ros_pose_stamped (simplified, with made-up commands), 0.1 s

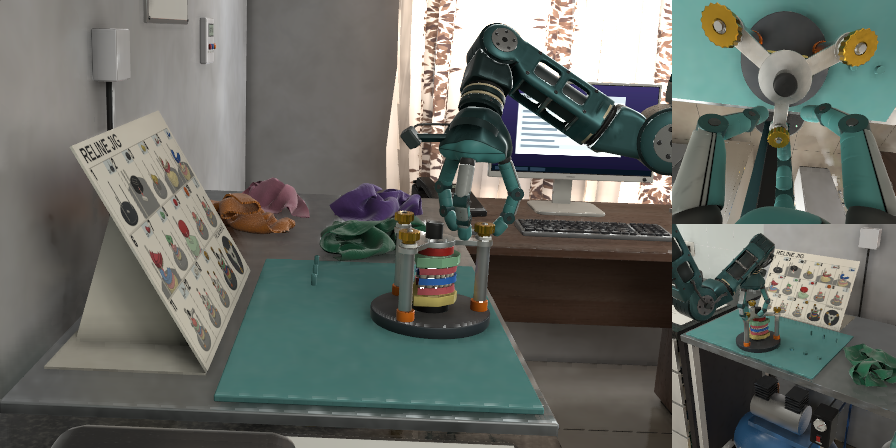R 470 7 145, -1 0 -100, -38 -93 0, 48, tips 0 -30 152, 27 16 152, -31 18 153. Base. Camera 635 1129 400, 2 -97 -23, -100 -3 3
pose: {position: {x: 0.4701, y: 0.0073, z: 0.1445}, orientation: {x: 0.981, y: -0.193, z: -0.003, w: 0.002}}
gripper: {position: 0.0479}
thumb: {thumb_x: 0.0000, thumb_y: -0.0300, thumb_z: 0.1524}
index: {index_x: 0.0271, index_y: 0.0156, index_z: 0.1521}
middle: {middle_x: -0.0308, middle_y: 0.0178, middle_z: 0.1529}
base: {forward: 0.0000, left: 0.0000, turn_left: 0.000}

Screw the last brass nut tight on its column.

pose: {position: {x: 0.4698, y: 0.0243, z: 0.1435}, orientation: {x: 0.981, y: -0.194, z: -0.001, w: 0.000}}
gripper: {position: 0.0463}
thumb: {thumb_x: 0.0000, thumb_y: -0.0315, thumb_z: 0.1525}
index: {index_x: 0.0275, index_y: 0.0153, index_z: 0.1522}
middle: {middle_x: -0.0274, middle_y: 0.0152, middle_z: 0.1521}
